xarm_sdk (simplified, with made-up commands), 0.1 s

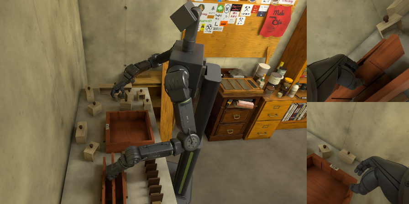R 434 23 235, -10 24 -97, 93 38 0, 30, tips 13 18 104, 20 61 105, 5 61 105, -8 34 56, -18 33 50. L 299 483 86, 0 0 -100, -93 -38 0, 7, tips 13 -27 104, 20 -46 106, 5 -46 105, -8 -34 51, -18 -34 46. Base. Camera 43 1064 1068, 12 -78 -61, -97 -21 9
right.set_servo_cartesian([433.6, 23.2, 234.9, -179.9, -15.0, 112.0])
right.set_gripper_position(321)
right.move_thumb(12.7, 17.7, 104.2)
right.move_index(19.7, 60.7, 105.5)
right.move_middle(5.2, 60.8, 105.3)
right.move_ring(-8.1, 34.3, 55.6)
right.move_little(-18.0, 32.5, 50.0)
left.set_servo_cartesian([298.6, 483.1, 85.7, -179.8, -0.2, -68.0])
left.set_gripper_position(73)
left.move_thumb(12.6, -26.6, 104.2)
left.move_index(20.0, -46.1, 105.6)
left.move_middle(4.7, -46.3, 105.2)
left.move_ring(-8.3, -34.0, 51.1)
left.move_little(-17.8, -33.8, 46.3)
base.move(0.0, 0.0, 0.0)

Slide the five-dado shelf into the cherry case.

right.set_servo_cartesian([433.5, 23.0, 234.9, -179.9, -15.0, 112.0])
right.set_gripper_position(323)
right.move_thumb(12.9, 17.6, 104.2)
right.move_index(19.6, 60.0, 105.6)
right.move_middle(5.2, 61.0, 105.3)
right.move_ring(-8.2, 34.4, 55.6)
right.move_little(-17.9, 32.4, 50.2)
left.set_servo_cartesian([299.1, 483.4, 133.6, -179.8, -0.2, -68.0])
left.set_gripper_position(0)
left.move_thumb(14.7, -44.2, 97.8)
left.move_index(17.9, -37.2, 101.8)
left.move_middle(4.4, -37.5, 100.8)
left.move_ring(-8.3, -34.0, 49.4)
left.move_little(-17.6, -33.9, 44.6)
base.move(0.0, -0.1, 0.0)
